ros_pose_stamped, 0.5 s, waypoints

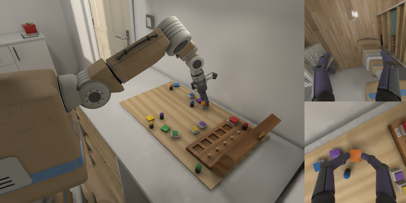R 124 -804 47, -12 -33 -94, -96 28 2, 26, tips 0 -20 145, 0 22 146. L 454 279 249, 0 0 -100, 0 -100 0, 126, tips 0 75 146, 0 -74 147. Base. Camera -452 -269 577, 75 -32 -58, -40 -92 -1
right_pose: {position: {x: 0.1241, y: -0.8037, z: 0.0470}, orientation: {x: 0.591, y: -0.787, z: 0.099, w: 0.149}}
right_gripper: {position: 0.0255}
right_thumb: {thumb_x: 0.0000, thumb_y: -0.0203, thumb_z: 0.1453}
right_index: {index_x: 0.0000, index_y: 0.0218, index_z: 0.1460}
left_pose: {position: {x: 0.4536, y: 0.2792, z: 0.2495}, orientation: {x: -1.000, y: 0.000, z: 0.001, w: 0.001}}
left_gripper: {position: 0.1261}
left_thumb: {thumb_x: 0.0000, thumb_y: 0.0746, thumb_z: 0.1460}
left_index: {index_x: 0.0000, index_y: -0.0740, index_z: 0.1466}
base: {forward: 0.0000, left: 0.0000, turn_left: 0.000}

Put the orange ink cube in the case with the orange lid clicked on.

right_pose: {position: {x: 0.1239, y: -0.8032, z: 0.0345}, orientation: {x: 0.590, y: -0.787, z: 0.099, w: 0.149}}
right_gripper: {position: 0.0106}
right_thumb: {thumb_x: 0.0000, thumb_y: 0.0079, thumb_z: 0.1322}
right_index: {index_x: 0.0000, index_y: -0.0191, index_z: 0.1230}
left_pose: {position: {x: 0.4534, y: 0.2794, z: 0.2495}, orientation: {x: -1.000, y: 0.000, z: 0.001, w: 0.000}}
base: {forward: 0.0000, left: -0.0001, turn_left: 0.000}
